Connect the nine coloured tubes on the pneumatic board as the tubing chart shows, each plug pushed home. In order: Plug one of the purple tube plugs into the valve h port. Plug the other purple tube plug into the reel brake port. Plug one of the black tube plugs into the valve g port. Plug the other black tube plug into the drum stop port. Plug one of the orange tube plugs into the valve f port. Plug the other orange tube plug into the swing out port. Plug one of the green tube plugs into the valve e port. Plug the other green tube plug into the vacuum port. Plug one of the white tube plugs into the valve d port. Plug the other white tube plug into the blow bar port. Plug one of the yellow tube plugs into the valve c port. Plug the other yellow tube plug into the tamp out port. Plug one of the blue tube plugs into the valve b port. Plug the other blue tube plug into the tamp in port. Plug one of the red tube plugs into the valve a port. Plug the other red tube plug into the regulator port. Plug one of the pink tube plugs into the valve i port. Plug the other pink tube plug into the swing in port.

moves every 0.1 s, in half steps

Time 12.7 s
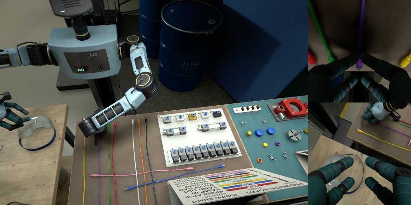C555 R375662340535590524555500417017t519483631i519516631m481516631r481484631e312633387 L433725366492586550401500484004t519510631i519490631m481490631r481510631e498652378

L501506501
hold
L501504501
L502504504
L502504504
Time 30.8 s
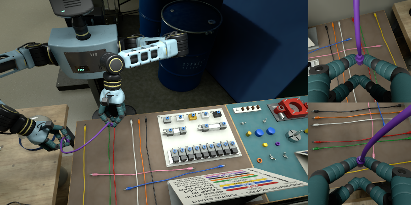C555 R416671319558582498501497400005t519491630i519512630m481505630r481495630e328634371 L466654331495583445401501511005t519511630i519489631m481495630r481505629e529622407

R434414448503520470500 L453516386471490506500
R446428458503518476500 L461512407476492505500e451500453
R460446469503512481500 L470510432480494504500
R477468484502508489500 L484504461
R491484495500504494500 L494502483
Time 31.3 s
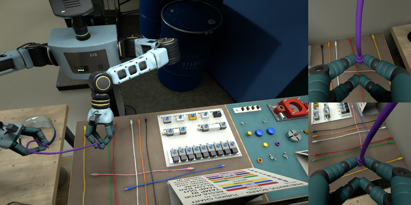C555 R406658310570571493490501401005t519491630i519512630m481505630r481495630e323635374 L459657312496574433400500505005t519511630i519489631m481495630r481505629e520622398

hold
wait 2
Rt500521488i500466477
hold
hold
R504498504 L503498503
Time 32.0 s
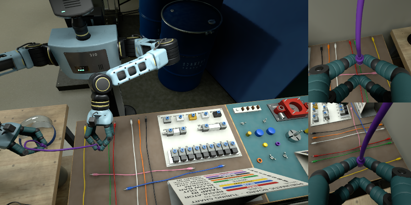C555 R405657310570571492489500401005t519491630i519512630m481505630r481495630e322635375 L459657311496573432400500505005t519511630i519489631m481495630r481505629e519622398

hold
hold
L503500503
hold
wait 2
B499502500
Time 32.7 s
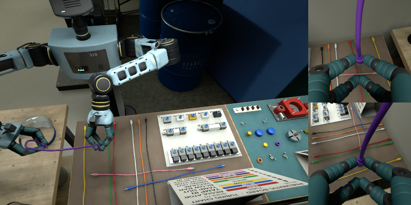C555 R406657310570571492489500401005t519491630i519512630m481505630r481495630e323635374 L459657311496573432400500505005t519511630i519489631m481495630r481505629e520622398

B498510500
B495520500
B493531500
B490541500
Lt500480490i500537473 B488550500
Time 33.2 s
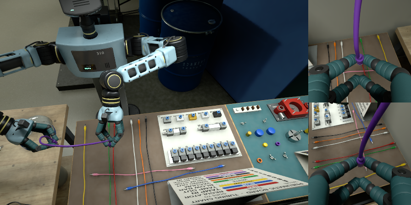C555 R417657314571570492489500401005t519491630i519512630m481505630r481495630e334635379 L470657316496573432400500505005t519511630i519489631m481495630r481505629e532622403

L504498504 B487557500
B486562500
B485566500
B484568500
B484568500
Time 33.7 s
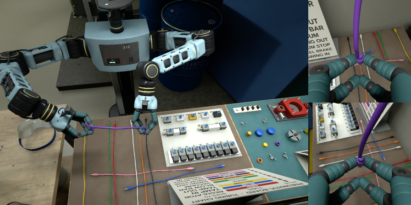C555 R448657327570571492489500401005t519491630i519512630m481505630r481495630e365635392 L501657328496573432400500505005t519511630i519490631m481495630r481505629e562622415

B484566500
B485563500
B487557500
B489550500
B490541500
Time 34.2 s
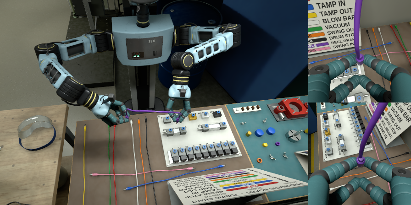C555 R479657339570571492489500401005t519491630i519512630m481505630r481495630e395635404 L532657341496573432400499505005t519511630i519490631m481495630r481505629e592622427

B492531500
B495521500
B498510500
hold
hold
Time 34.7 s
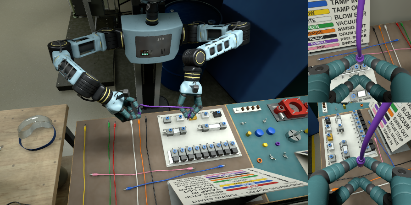C555 R488657343570571492489500401005t519491630i519512630m481505630r481495630e404635407 L541657344496573432400499505005t519511630i519490631m481495630r481505629e601622431

hold
hold
hold
hold
hold
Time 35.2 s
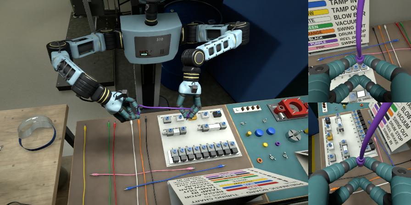C555 R487657343570571492489500401005t519491630i519512630m481505630r481495630e404635407 L540657344496573432400500505005t519511630i519490631m481495630r481505629e601622431

hold
hold
hold
hold
R503502506500506500500 L503514497
R505506507500514500500 L505534491
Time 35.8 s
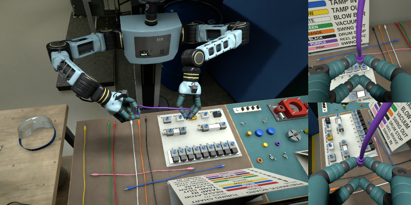C555 R487657343570571492488500401005t519491630i519512630m481505630r481495630e403635408 L540657344496573432400500505005t519511630i519490631m481495630r481505629e601622431

R507512510500526500500t500521489i500465476 L506568481499500499500
R510516512500536500500 L509594473497500497500
R512520516500544500500 L511618467
R514522518500548500500 L513628463497500497500
R516522518500550500500 L513630465497502497500
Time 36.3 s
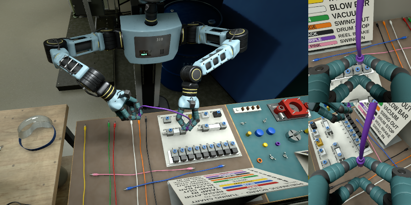C555 R489661344566571475465500406005t519491630i519512630m481505630r481495630e399635412 L542675338497573431400501505005t519511630i519490631m481495630r481505629e601630427

R516520518499548501500e492476517 L510626471497502497500e486550471
R513516515500538500500e499476513 L508612480
R510512512499528499500 L505596488499500499500
L503572497499500499500
R503502506500508500500 L501550501
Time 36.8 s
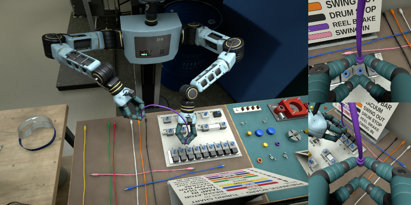C555 R491664346558571459442500418005t519491630i519512630m481505630r481495630e398631415 L543698333498572431400503506005t519511630i519490631m481495630r481505629e599638422

L501528501
hold
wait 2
L500498503
hold
L500504503
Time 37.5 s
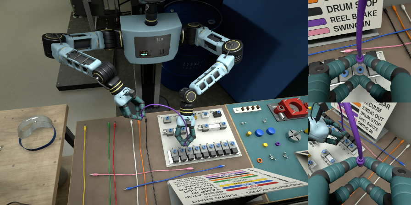C555 R491664346557571459441500419005t519491630i519512630m481505630r481495630e398631415 L543701333498572430400503506005t519511630i519490631m481495630r481505629e599640422

L500520503
L502534504501500501500
L500544503
L500546503
L500542503
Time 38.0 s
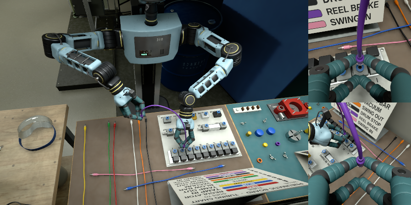C555 R491664346557571459441500419005t519491630i519512630m481505630r481495630e398631415 L543709333498572431400502506005t519511630i519490631m481495630r481505629e598643421

L502536504
L500530503
L500524503
hold
hold
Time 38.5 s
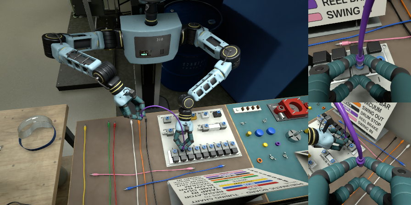C555 R491664346557571459441500419005t519491630i519512630m481505630r481495630e398631415 L543714333498572431400502506005t519511630i519490631m481495630r481505629e598647420

hold
hold
hold
L501504501
L501510501
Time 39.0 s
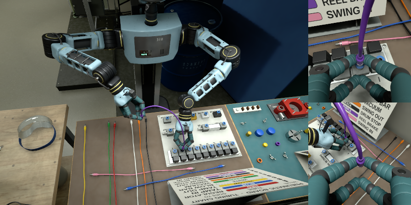C555 R491664346557571459441500419005t519491630i519512630m481505630r481495630e398631415 L543714333498572431400502506005t519511630i519490631m481495630r481505629e598647420

L501514501
L500518503
L501518501
L500520503
L501522501
